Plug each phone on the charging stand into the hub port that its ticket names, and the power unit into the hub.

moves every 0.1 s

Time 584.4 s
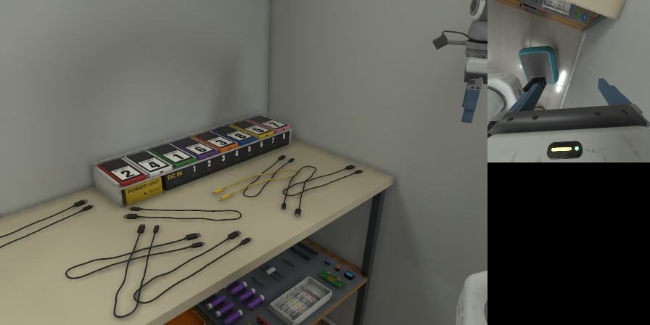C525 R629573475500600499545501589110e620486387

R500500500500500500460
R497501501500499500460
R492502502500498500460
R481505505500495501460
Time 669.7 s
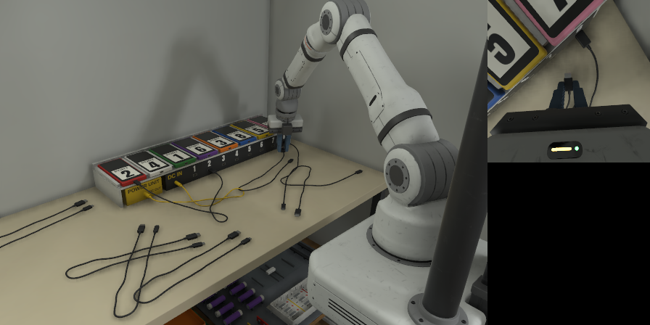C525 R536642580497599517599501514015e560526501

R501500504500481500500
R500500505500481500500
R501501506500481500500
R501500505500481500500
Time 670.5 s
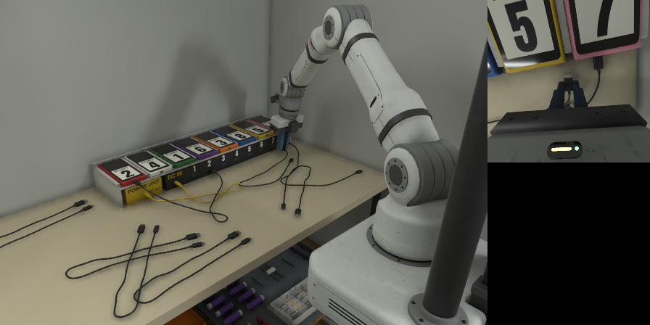C525 R535642584489599513581501558015e562529504

R494501509500490500500
R495500506500494500500
R497499503
R498499501
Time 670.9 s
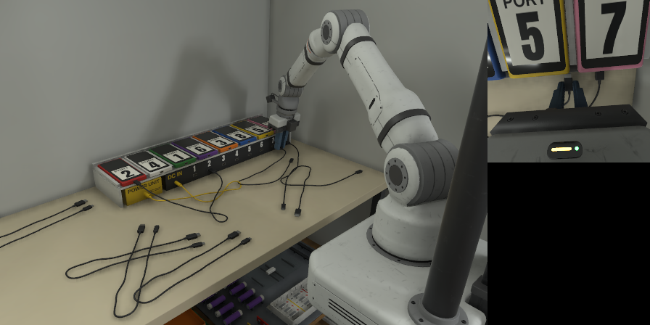C525 R533642587488599512575501566015e562532506

hold
R500500500
hold
R500500498
R500500496
R498500492
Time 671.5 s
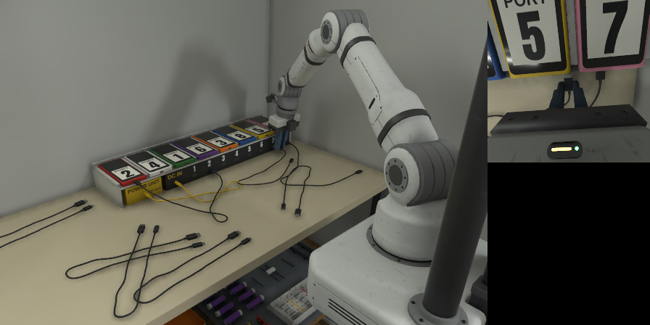C525 R533642587488599512575501566015e561532505

R494500487
R489500484
R485500482
R483501484
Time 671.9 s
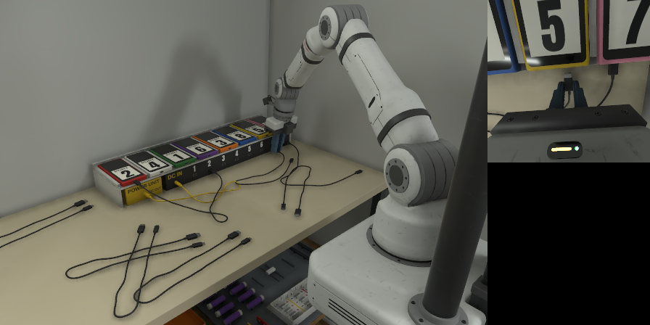C525 R530643581488599512575501566015e559528503

R482501488
R485500493
R490499498
R495499501
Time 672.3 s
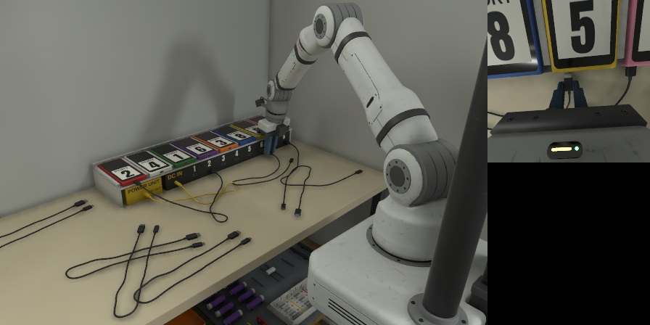C525 R523643577488599512575501566015e556528501

R498500501
hold
hold
hold
R499499501
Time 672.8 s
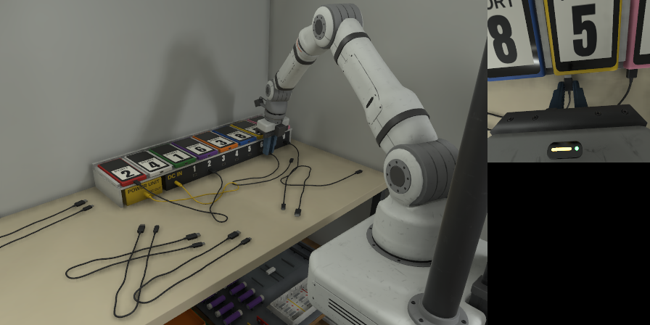C525 R523643578488599512575501566015e556528501

R497498501
R497498501501499501500
R499499501
R500499501500500500500
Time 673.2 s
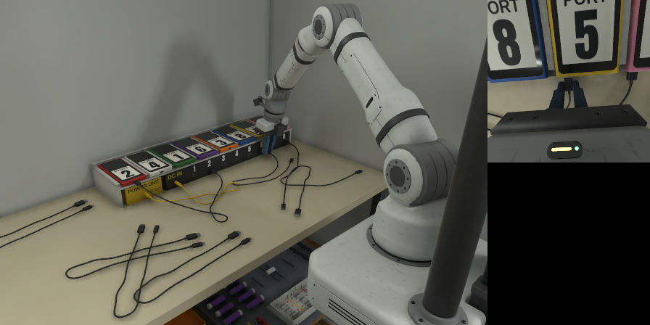C525 R522643578487598513574501567015e556528501

R500500501
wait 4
R500500500
hold
R499500500
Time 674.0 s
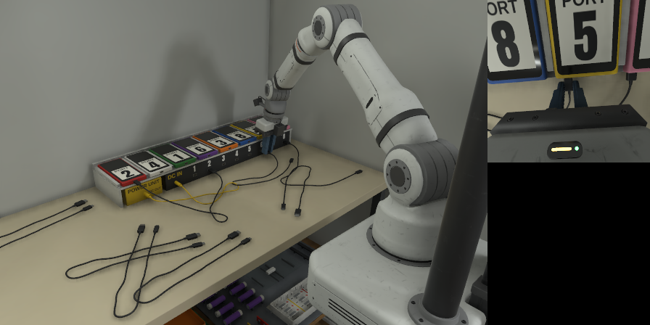C525 R522643578488599512575501567015e555529501

R498500501
hold
R499500501
R499499501
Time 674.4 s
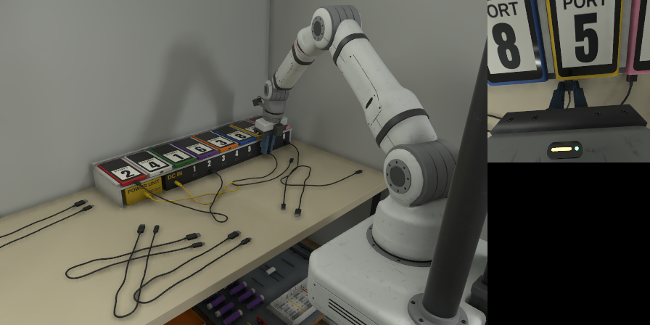C525 R521643579488599512575501567015e555529502

R499499502
hold
R499500502
R498500501
R498499501
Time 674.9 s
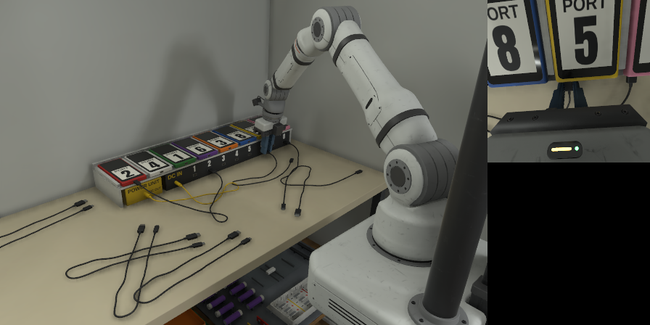C525 R521643579488599512575501567015e555530502

R498499502
R497499502
R497499502
R497499502
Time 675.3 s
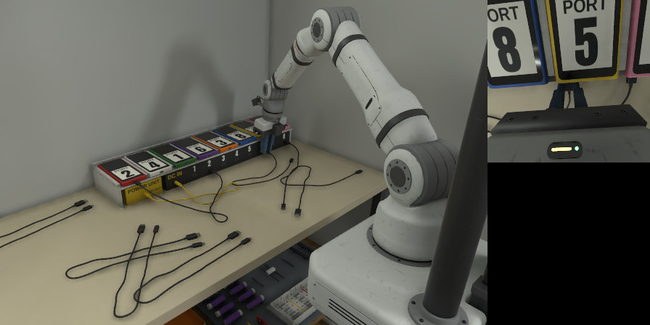C525 R521643579488599512575501566015e555530502

R496499503501500501500
R496499504
R496499504
R495499504
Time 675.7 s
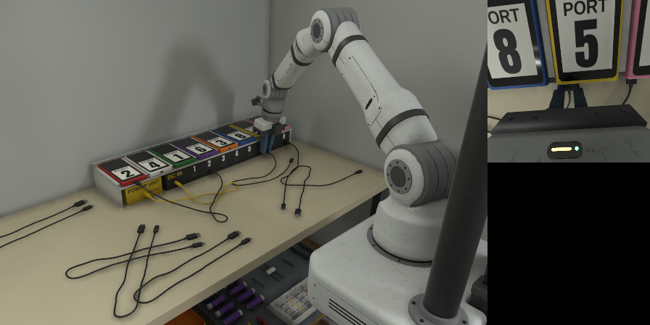C525 R520643580488599511575501566015e554530502

R495499504
R496499504
hold
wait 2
R498499501
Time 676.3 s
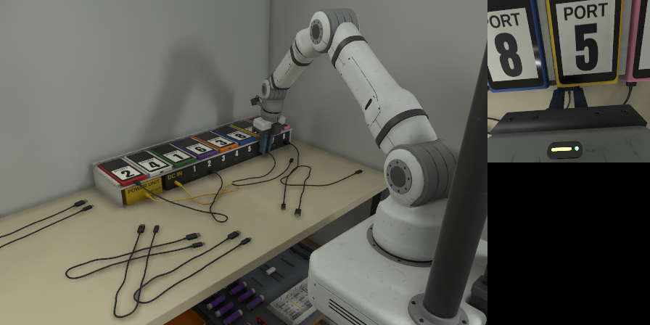C525 R520643580488599512575501567015e554531503

R500499500
R501499499
R501499498
hold
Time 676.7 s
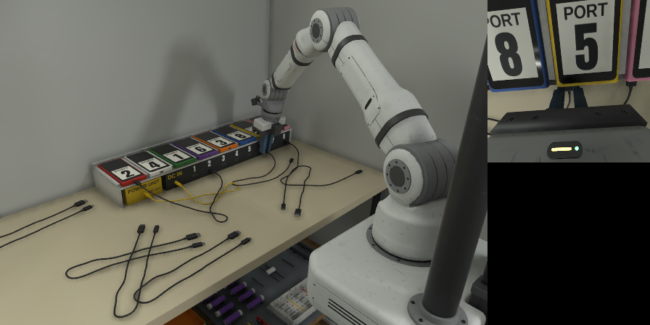C525 R520643580488598512575501567015e554530502

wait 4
R500499499500500500500
hold
hold
hold
R500499500
hold
hold
hold
R500500500500500500514
R500500500500500500513
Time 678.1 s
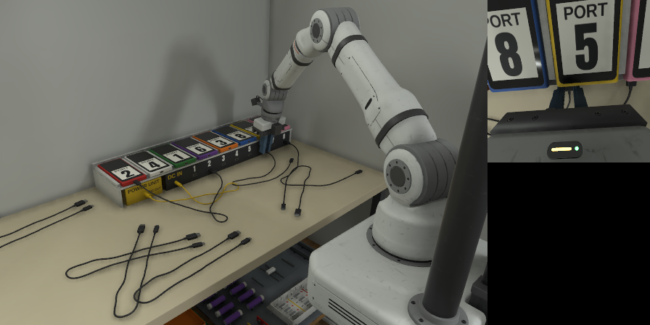C525 R520643580488598513575501566015e554530502

hold
hold
hold
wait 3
R501493497500500500493
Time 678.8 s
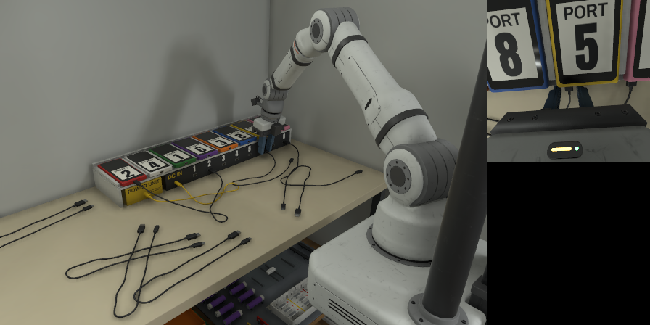C525 R520643580488598513575501566028e554530502

R503487495500501500500
R507482493500505500500
R510483493500510500500
R512488494500514500500
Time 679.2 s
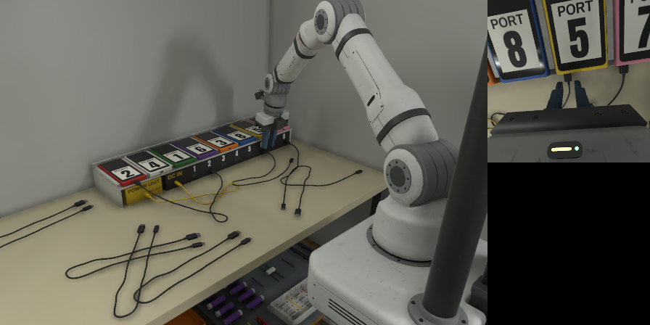C525 R522636578489598514580501559021e556525499

R514494494500518500500
R515499495500520500500
R516501495500520500500
R516502494500520500500
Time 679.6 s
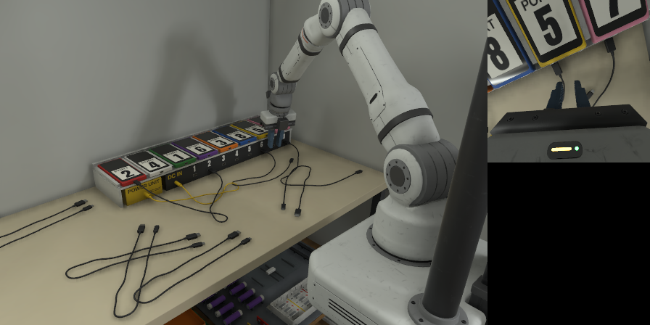C525 R528636576493598517593501536021e558521497

R516501493499520500500
R515501493499520500500
R514501494500519500500
R514502494500519500500
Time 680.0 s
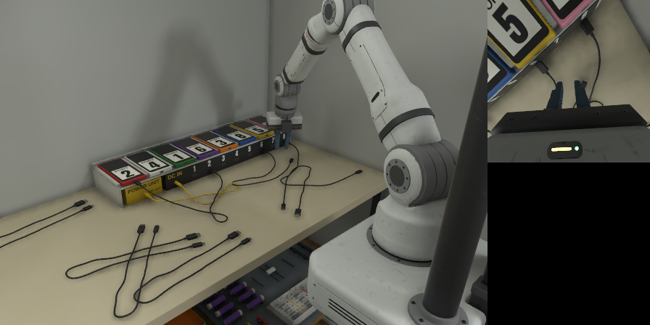C525 R534637573497598518600501509021e560519496

R513501494500520500500
R514501493500520499500
R514501494500519499500
R514503494500518500500
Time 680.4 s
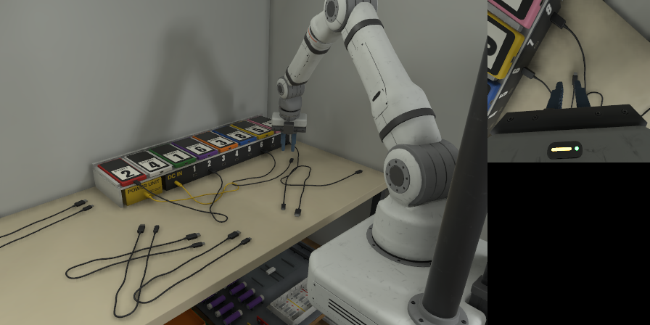C525 R540637571502598518598501482021e561518495

R512506495500515500500
R507510497500510500500
R503512499
R500508500
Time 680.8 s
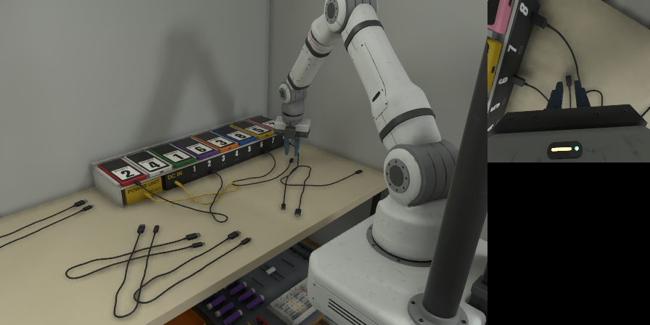C525 R542641570504598517596501470021e561519496

hold
R500500499
hold
hold
hold
